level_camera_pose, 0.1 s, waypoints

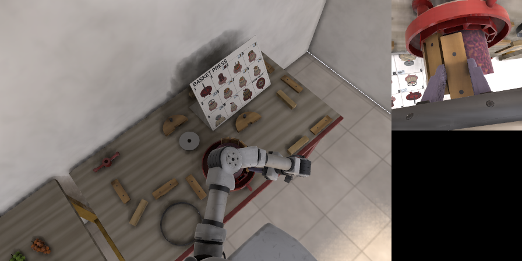R 153 1286 455, -75 59 28, -35 0 -94, 35. Base. Camera 2147, -7 90 44, 100 8 0
R538822364425559528465500406035 B500500500

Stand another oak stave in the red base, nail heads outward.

R538822364425560528465500406029
